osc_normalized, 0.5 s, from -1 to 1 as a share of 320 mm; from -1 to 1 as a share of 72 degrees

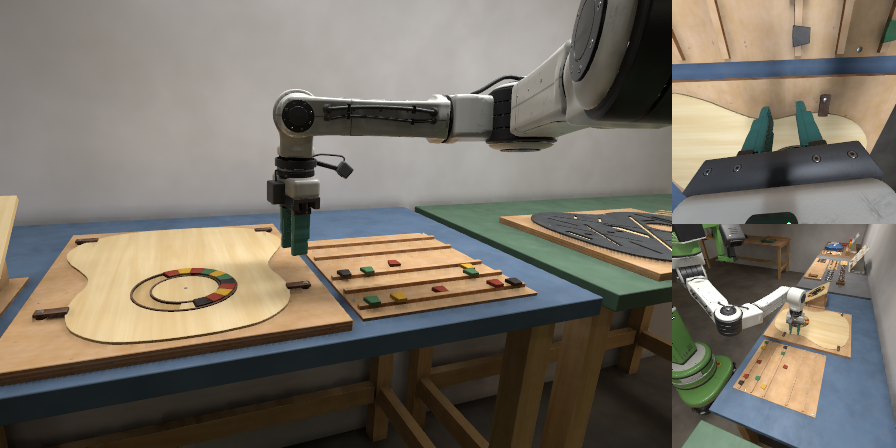R 838 70 59, 1 0 -100, -100 -7 -1, 34. Base. Camera 167 315 295, 87 -42 -27, -43 -90 4

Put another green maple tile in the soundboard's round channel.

[-0.078, -0.317, -0.040, 0.001, 0.002, -0.069, 0.30, 0.000, 0.000, 0.000]
